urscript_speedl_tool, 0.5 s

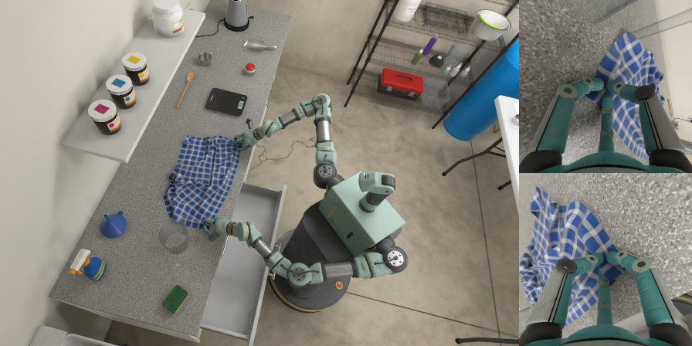R 28 1421 1002, -64 76 9, 76 65 -10, 10, tips 0 -13 147, 11 4 147, -13 5 146. L -101 1421 539, -76 57 32, -54 -82 17, 12, tips 0 12 147, 13 -5 146, -16 -5 146. Camera 2348, 9 86 50, 99 -10 0

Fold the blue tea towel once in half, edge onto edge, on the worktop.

speedl(in_tool([0.000, 0.000, 0.000, 0.00, 0.00, 0.00]), a=5) # right
rq_move(255) # right
set_thumb([0.000, 0.004, -0.001]) # right
set_index([-0.015, -0.008, -0.001]) # right
set_middle([0.008, -0.005, -0.001]) # right
speedl(in_tool([-0.001, -0.001, 0.000, 0.00, 0.00, 0.00]), a=5) # left
rq_move(255) # left
set_thumb([0.000, -0.016, 0.001]) # left
set_index([-0.009, 0.005, 0.000]) # left
set_middle([0.012, 0.006, 0.000]) # left
